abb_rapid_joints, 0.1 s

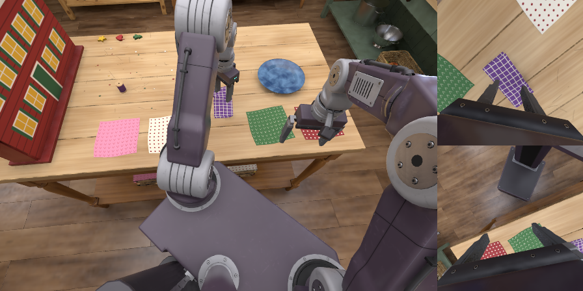R joints -34 27 97 0 56 -1, 383 31 138, 0 0 -100, -57 82 0, 110. L joints 28 40 96 0 44 -36, 425 379 52, 1 0 -100, 14 99 0, 55. Torso joints 607. Camera -10 42 698, 34 28 -90, 64 -77 0
T_ROB_R: MoveAbsJ [-33.9,27.4,96.5,0.1,56.0,-1.0], vmax, fine, tool0;
T_ROB_R: g_MoveTo 110.0;
T_ROB_L: MoveAbsJ [27.7,40.1,95.8,0.3,43.5,-36.2], vmax, fine, tool0;
T_ROB_L: g_MoveTo 55.4;
Set_torso [607.2];

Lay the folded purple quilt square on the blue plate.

T_ROB_R: MoveAbsJ [-33.9,27.4,96.5,0.1,56.1,-1.0], vmax, fine, tool0;
T_ROB_L: MoveAbsJ [27.6,41.9,95.5,-0.2,41.7,-56.7], vmax, fine, tool0;
